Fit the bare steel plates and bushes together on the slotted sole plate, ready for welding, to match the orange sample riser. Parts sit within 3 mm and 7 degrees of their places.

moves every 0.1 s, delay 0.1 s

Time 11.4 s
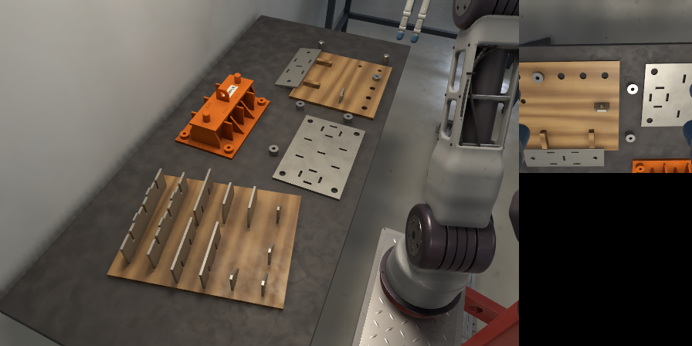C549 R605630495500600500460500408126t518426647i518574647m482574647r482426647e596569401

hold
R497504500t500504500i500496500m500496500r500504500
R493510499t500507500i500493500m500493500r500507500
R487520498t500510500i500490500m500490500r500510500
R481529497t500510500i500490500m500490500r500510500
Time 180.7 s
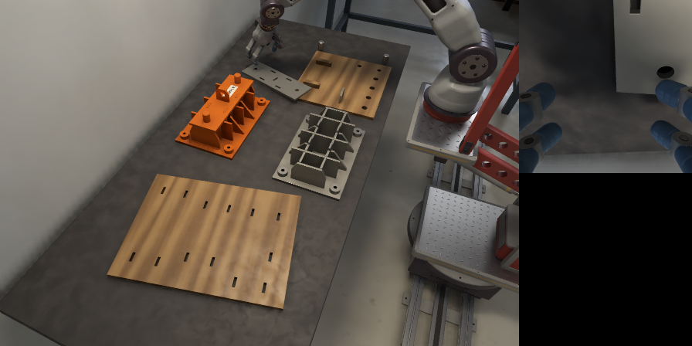C549 R503697572488592538428518433077t519454647i518547647m482546647r482454647e586587525

R500472500
R500462500
R499462500
R499468501
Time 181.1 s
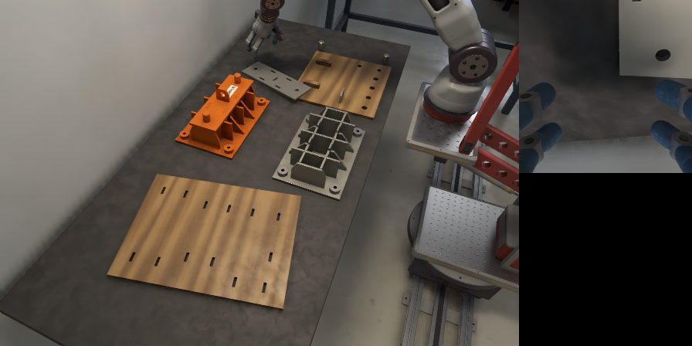C549 R503688572488592538428518433077t519454647i518547647m482546647r482454647e589583524

R500481501500500499500
hold
R500499500
hold
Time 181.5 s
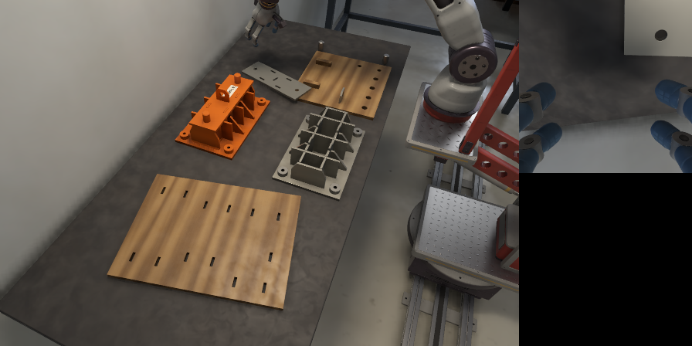C549 R503678572488592538428519433077t519454647i518547647m482546647r482454647e592580523

hold
B500504500
B500516500
B500532500
B500548500
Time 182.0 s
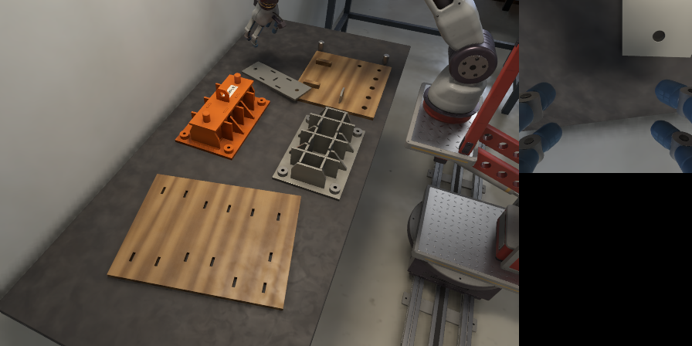C549 R503678571488592538428519433077t519454647i518547647m482546647r482454647e591580522

B500557500
B500560501
B500556501
B500546500
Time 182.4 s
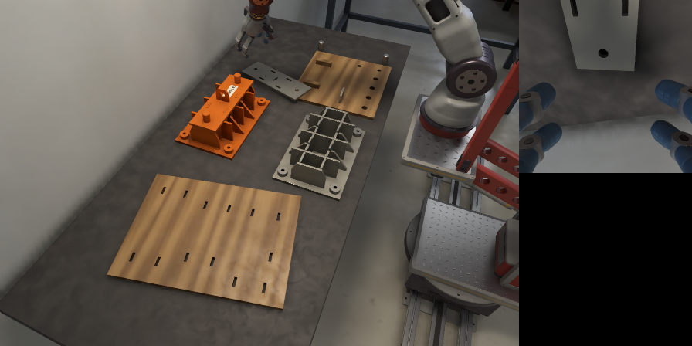C549 R494678551488592538428519433077t519454647i518547647m482546647r482454647e583580502

B500531500
B500514500
hold
hold
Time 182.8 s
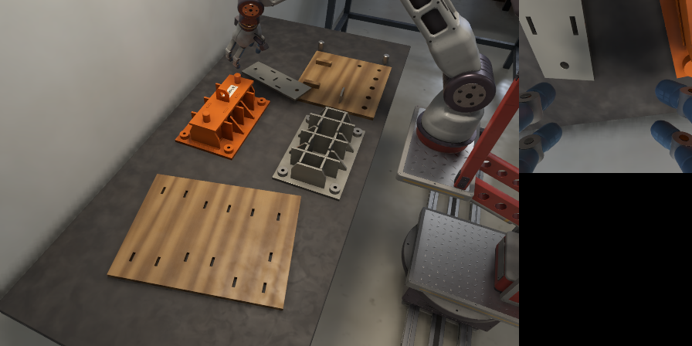C549 R488678538488592539428519433077t519454647i518547647m482546647r482454647e577580489

hold
hold
hold
R506501501497500499500t500497500i500502500m500503500r500497500
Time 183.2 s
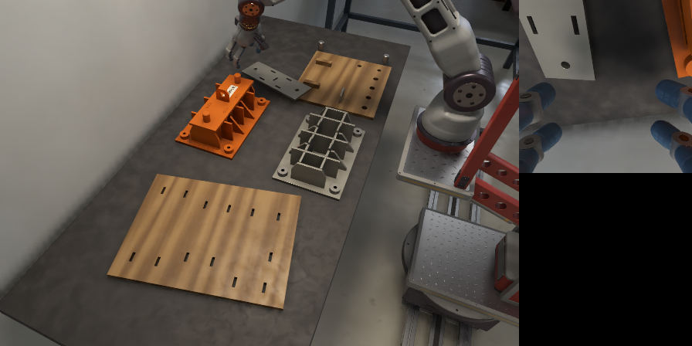C549 R488678539488592538428519433077t519454647i518547647m482546647r482454647e577580490

R514504503494500497500t500494500i500505500m500506500r500493500
R524510506489500495500t500491500i500509500m500509500r500490500
R530516507485500494500t500490500i500511500m500510500r500489500
R535522509483500493500
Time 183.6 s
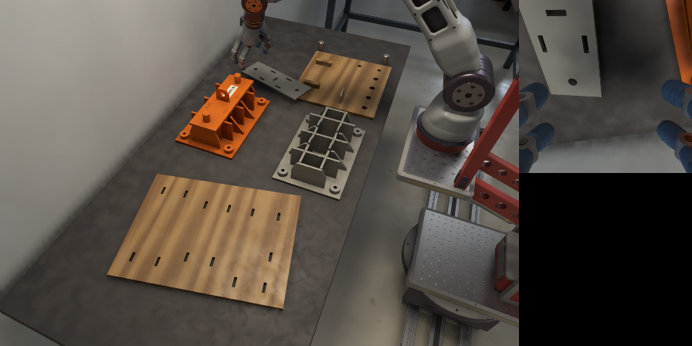C549 R495681540493596529429515431091t519446647i518553647m482553647r482447647e579580492

R537528509482500493500r500496499
R537533509482500493500
R533534508484500493500
R522531505489500495500
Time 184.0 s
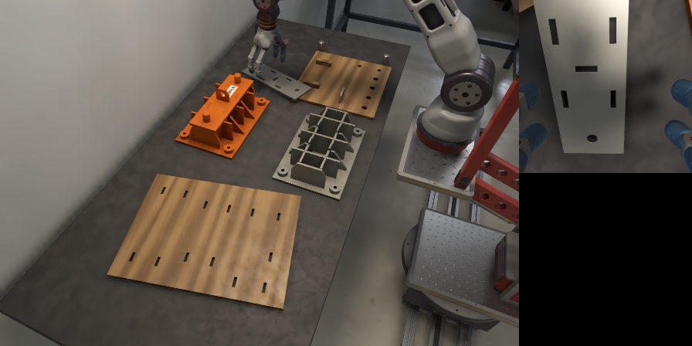C549 R510693542502600505430505429102t519441647i518559647m482558647r482441647e581581501

R511524502
R504513500
R501505500
hold
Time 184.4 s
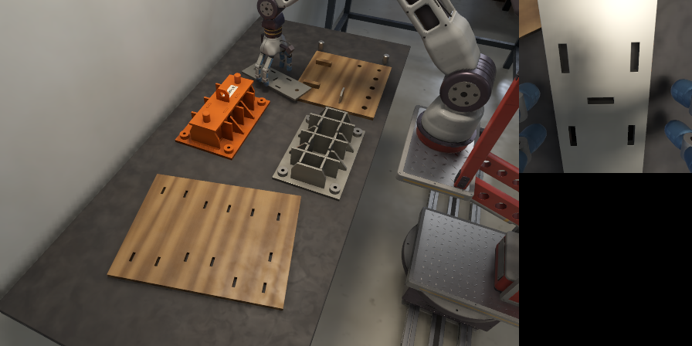C549 R514701543505600498430502429102t519441647i518559647m482558647r482441646e579585506

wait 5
R500500501
hold
hold
hold
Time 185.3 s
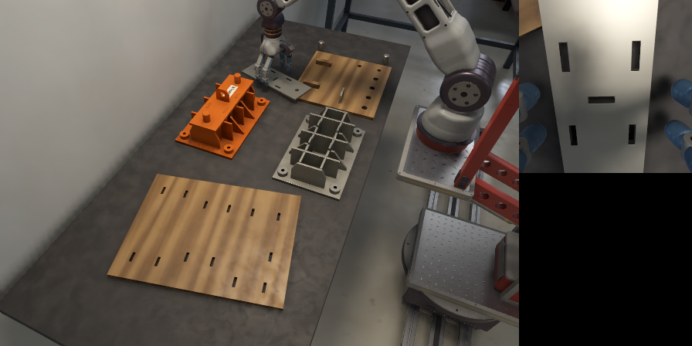C549 R514701543505600498430502429102t519441647i518559647m482558647r482441646e579585506

R502503500
R504507500499501500500
R504510500
R502512500
R500511499
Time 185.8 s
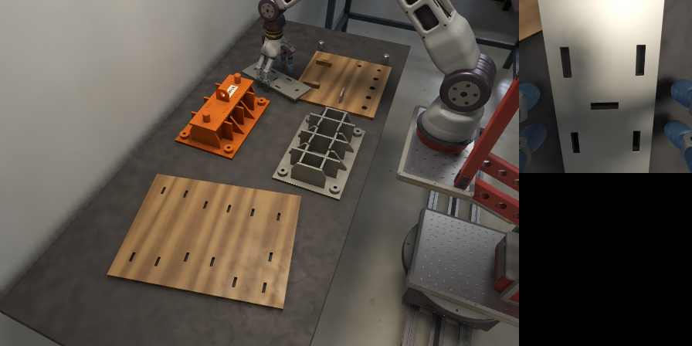C549 R515703543505600497429502429102t519441647i518559647m482558647r482441646e579585507

R500510500
R500505500
hold
hold
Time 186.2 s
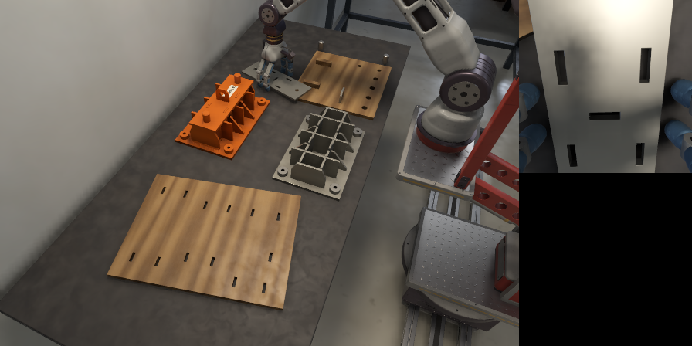C549 R515707543505600497429502429102t519441647i518559647m482558647r482441646e577587508

Rt500502499i500499499r500502500
Rt500506500i500496500m500496500r500506501
Rt500505500i500496500
Ri500495500r500505500
Ri500495500m500496500r500504500
Rt500501500i500495500r500504500
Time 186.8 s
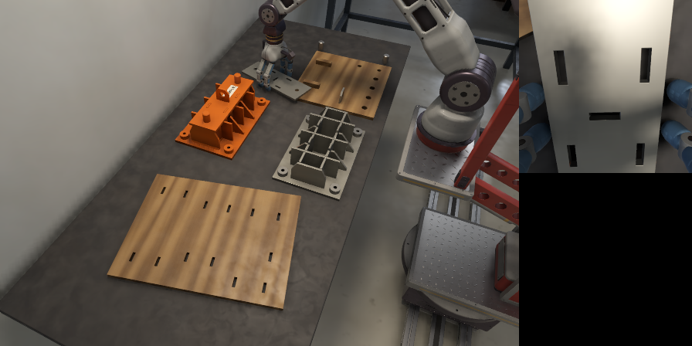C549 R515707543505600497429502429093t519446647i518555647m482555647r482446647e577587508

Rt500502500i500495500m500496500r500499500
Rt500503500i500495500m500496500r500499500
Rt500504500i500500501
Ri500493500m500494500r500507500
Rt500514500i500477499m500479499r500522499
Rt500524498i500463494m500465495r500536495
Rt500527497i500461493m500462494r500539494
R500500500
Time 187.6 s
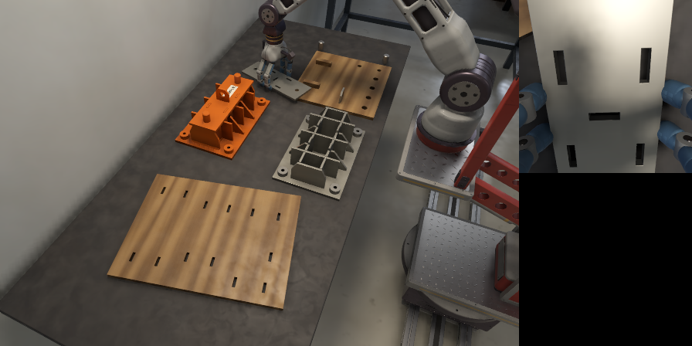C549 R515707543505600497429502429084t519449647i518549647m482549647r482449646e577587508

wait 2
R500499500
R500496500
R500490499
R500481498
R502467493501502501500
R505458486501505501500
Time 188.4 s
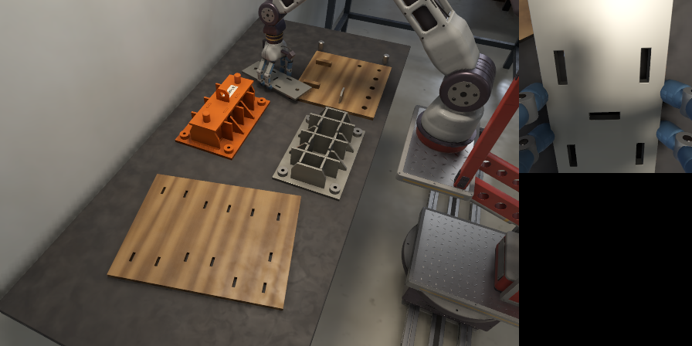C549 R515705543505600497429502429084t519449647i518549647m482549647r482450647e578586507

R510453473500509500500
R512458463500514500500
R515468455500517501500
R517479452500518501500
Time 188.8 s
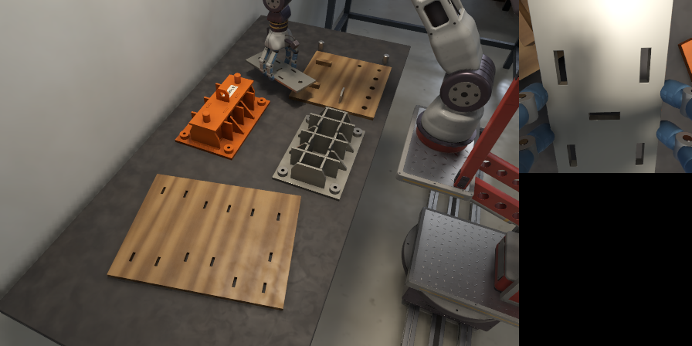C549 R519690533504600497421502438084t519449647i518549647m482549647r482450647e587576499

R519485449500519500500
R519487447501519500500
R518490447501519500500
R518491448500519500500
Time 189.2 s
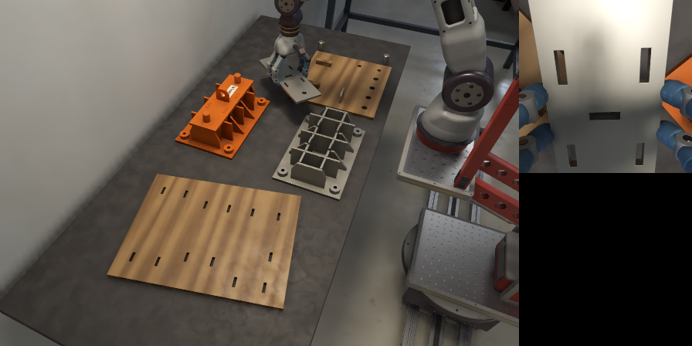C549 R526685513502600498408501461084t519449647i518549647m482549647r482450647e596567488

R518492449500519501500
R518492448500519501500
R518492447500519500500
R518493447500519500500
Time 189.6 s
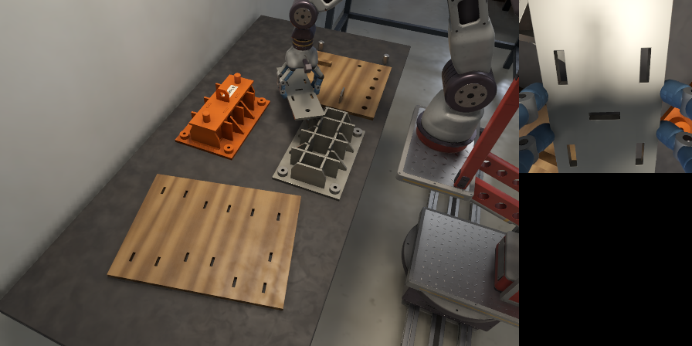C549 R533683492501600498401500486084t519449647i518549647m482549647r482450647e605561478

R518492448500519500500
R518492448500520500500
R517492448500520500500
R518495449501519500500
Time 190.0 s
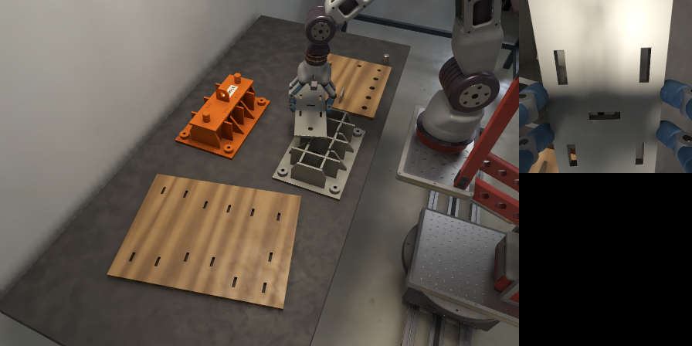C549 R540682471500600499401500513084t519449647i518549647m482549647r482450647e612558470

R515498454501517500500
R513503462500514500500
R508506476499509500500
R505508489499504500500
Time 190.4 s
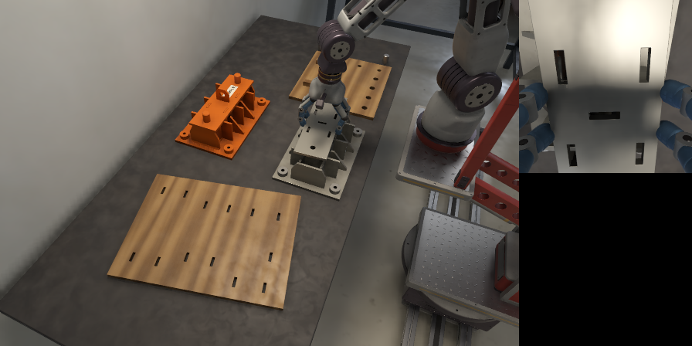C549 R546683453500600501407499537084t519449647i518549647m482549647r482450647e616557464

R501504497
hold
R499496500500500500500
hold
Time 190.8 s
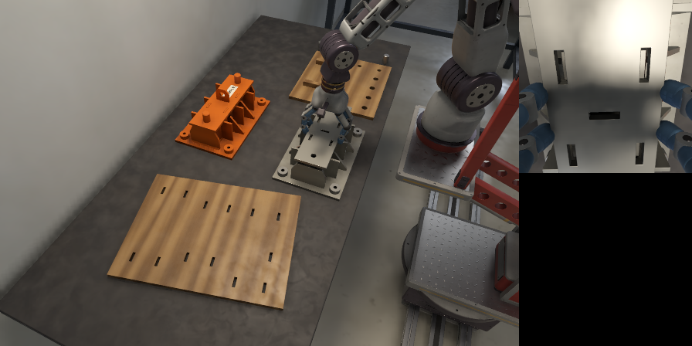C549 R547686450500600500408500540084t519449647i518549647m482549647r482449647e614558463

hold
R501496501500501500500
R501497501
R501499501
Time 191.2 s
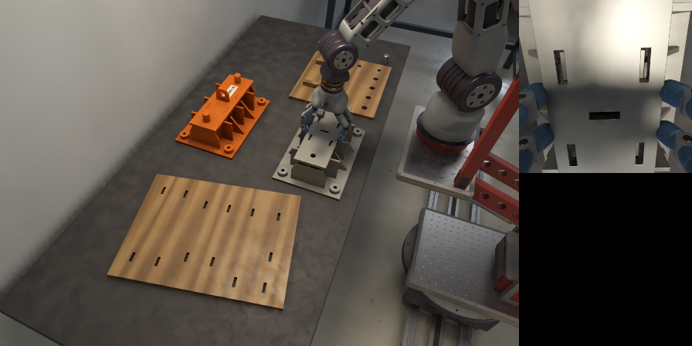C549 R547686450500600500409500541084t519449647i518549647m482549647r482449647e614558463

R501501500
R501503500
R501504499
R500502500
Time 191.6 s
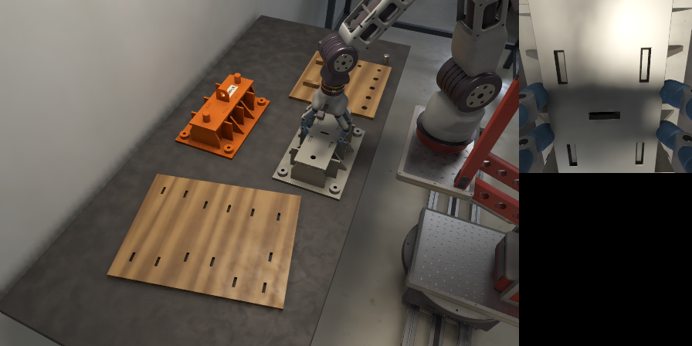C549 R548688450500600500409500541084t519449647i518549647m482549647r482450647e613558463

hold
R500498500
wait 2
R500501500t500513500i500480499m500481499r500519499
R500500500t500499500i500500501m500500501r500500501
Ri500501500m500501500r500499500
R500499500
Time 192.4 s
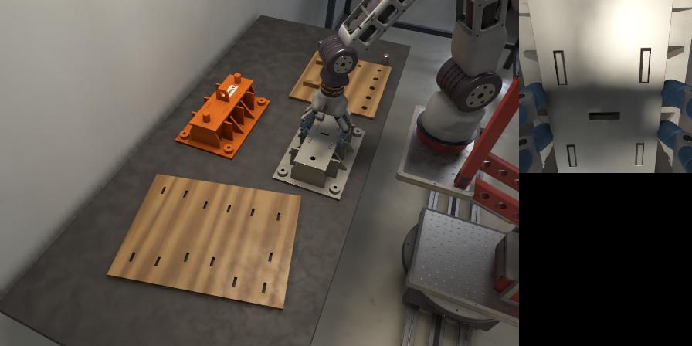C549 R547689450500600500409500541087t519448647i518550647m482551647r482448647e612558463

Rt500499500i500500499m500500499r500500499
R501499500i500501500m500501500r500499500
R501498500t500496500i500504500m500504500r500496500
R501496500t500493500i500509500m500509500r500492500
R500489501t500494500i500507500r500494500
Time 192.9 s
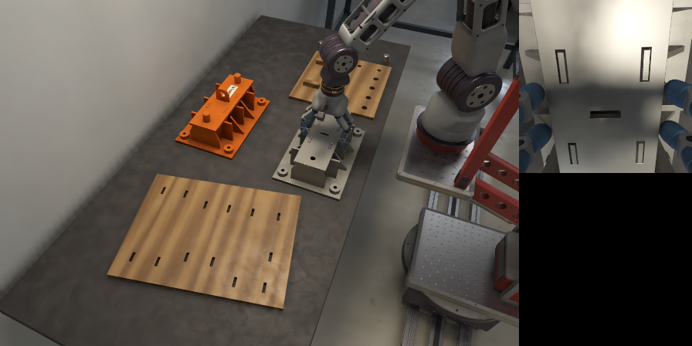C549 R548688450500600500409500541093t519444647i518554647m482554647r482445646e613558463

R501481504t500498500i500504500m500504500r500498500
R504477513
R508479524
R513485536
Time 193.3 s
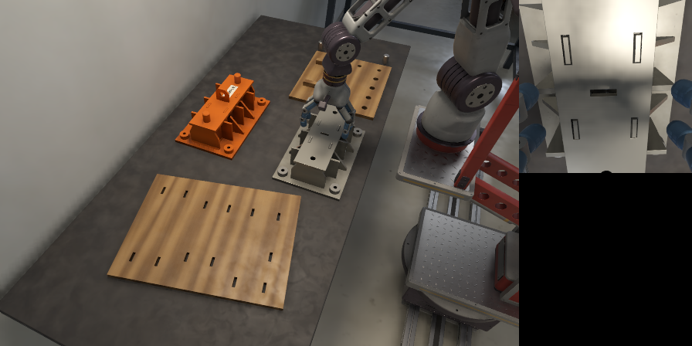C549 R549681453499600500409499541102t519441647i518559647m482560647r482441646e618557464

R517491544
R519499550
R520504551
R520507552
